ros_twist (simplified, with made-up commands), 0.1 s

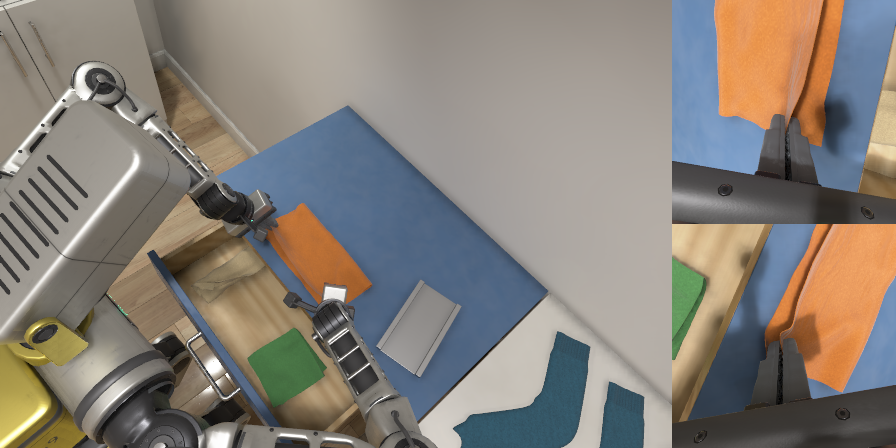R 442 -172 820, 42 30 -86, 69 51 52, 2. L 488 68 824, 53 -19 -83, -78 28 -56, 2. Base. Camera 96 -360 1789, 45 28 -85, 67 -73 11

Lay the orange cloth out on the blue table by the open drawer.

right_twist: {linear: {x: -0.004, y: -0.003, z: 0.006}, angular: {x: 0.00, y: 0.00, z: 0.00}}
right_gripper: {position: 0.012}
left_twist: {linear: {x: 0.002, y: 0.000, z: 0.003}, angular: {x: 0.00, y: 0.00, z: 0.00}}
left_gripper: {position: 0.009}
cmd_vel: {linear: {x: 0.000, y: 0.000}, angular: {z: 0.00}}
